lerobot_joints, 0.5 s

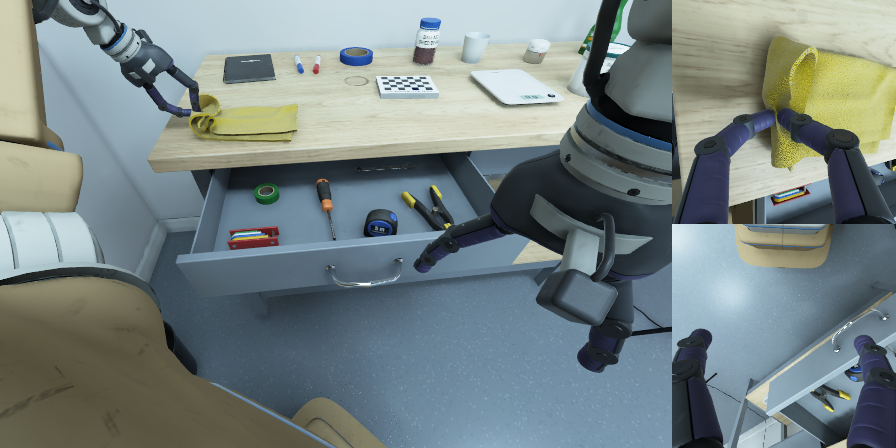R joints 139 -10 -89 87 -84 45 100, 284 12 258, 0 0 -100, 0 100 0, 126, tips 0 -74 146, 0 74 147. L joints 144 42 111 59 70 31 -50, 389 685 203, 49 -5 -87, 68 -60 42, 0, tips 0 2 145, 0 -15 145. Torso joints 374. Camera 97 53 495, 53 42 -74, 62 -79 0
{"right_j1.pos": 139.0, "right_j2.pos": -10.3, "right_j3.pos": -88.8, "right_j4.pos": 86.9, "right_j5.pos": -83.9, "right_j6.pos": 44.6, "right_j7.pos": 100.2, "right_grip.pos": 100, "right_thumb_x.pos": 0.0, "right_thumb_y.pos": -74.4, "right_thumb_z.pos": 146.1, "right_index_x.pos": 0.0, "right_index_y.pos": 73.6, "right_index_z.pos": 146.7, "left_j1.pos": 143.6, "left_j2.pos": 41.9, "left_j3.pos": 110.6, "left_j4.pos": 59.2, "left_j5.pos": 69.9, "left_j6.pos": 30.7, "left_j7.pos": -49.9, "left_grip.pos": 0, "left_thumb_x.pos": 0.0, "left_thumb_y.pos": 1.8, "left_thumb_z.pos": 144.9, "left_index_x.pos": 0.0, "left_index_y.pos": -15.0, "left_index_z.pos": 144.7, "t1.pos": 373.7}

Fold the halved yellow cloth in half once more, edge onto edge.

{"right_j1.pos": 138.8, "right_j2.pos": -10.2, "right_j3.pos": -88.9, "right_j4.pos": 87.0, "right_j5.pos": -83.8, "right_j6.pos": 44.5, "right_j7.pos": 100.2, "right_grip.pos": 100, "right_thumb_x.pos": 0.0, "right_thumb_y.pos": -74.4, "right_thumb_z.pos": 146.1, "right_index_x.pos": 0.0, "right_index_y.pos": 73.6, "right_index_z.pos": 146.8, "left_j1.pos": 145.8, "left_j2.pos": 49.9, "left_j3.pos": 113.5, "left_j4.pos": 55.4, "left_j5.pos": 70.3, "left_j6.pos": 32.3, "left_j7.pos": -52.0, "left_grip.pos": 0, "left_thumb_x.pos": 0.0, "left_thumb_y.pos": -21.4, "left_thumb_z.pos": 129.5, "left_index_x.pos": 0.0, "left_index_y.pos": 19.4, "left_index_z.pos": 125.3, "t1.pos": 374.8}
